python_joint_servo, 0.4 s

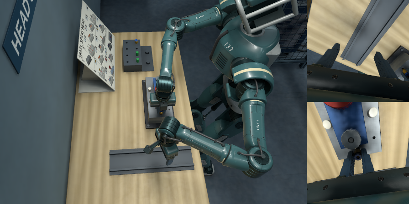R joints 88 -21 -97 64 -88 85 -11, 376 191 98, -1 -3 -100, -99 -11 1, 17. L joints 88 87 -83 111 91 -94 -133, 369 436 172, 0 0 -100, 40 -92 0, 80. Torso joints 439. Base. Camera 452 875 1179, -3 -56 -83, -100 -2 5
right.servo_j([1.534, -0.370, -1.700, 1.112, -1.544, 1.478, -0.198])
right.gripper.move(0.017)
left.servo_j([1.537, 1.519, -1.452, 1.932, 1.597, -1.647, -2.322])
left.gripper.move(0.080)
torso.move(0.439)
base.move(0.000, 0.000, 0.000)

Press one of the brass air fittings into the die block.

right.servo_j([1.519, -0.373, -1.715, 1.108, -1.553, 1.464, -0.197])
right.gripper.move(0.000)
